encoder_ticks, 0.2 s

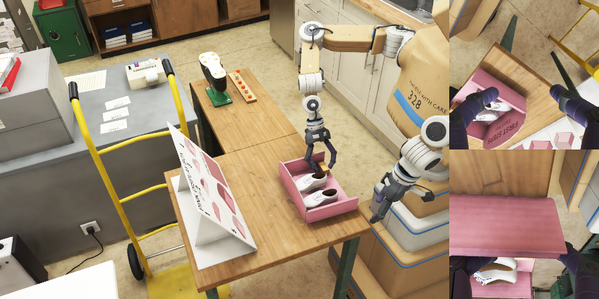R joints 97 38 -116 109 -38 6 -18, 376 -129 30, 2 50 -87, -100 5 0, 37, tips 0 -27 146, 0 27 146. L joints 130 34 -119 116 -57 16 36, 405 198 176, 18 -18 -97, 73 69 1, 60, tips 0 39 146, 0 -38 147. Torso joints 455. Base. Camera 930 716 1026, -17 -73 -67, -94 31 -10
3151,2484,725,3288,1614,2113,1847,37,0,-27,146,0,27,146,3531,2436,689,3372,1394,2231,2462,60,0,39,146,0,-38,147,455,0,0,2048

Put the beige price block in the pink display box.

3195,2495,747,3316,1581,2136,1880,38,0,-28,146,0,28,146,3531,2436,689,3373,1394,2231,2462,60,0,39,146,0,-38,147,455,0,0,2048
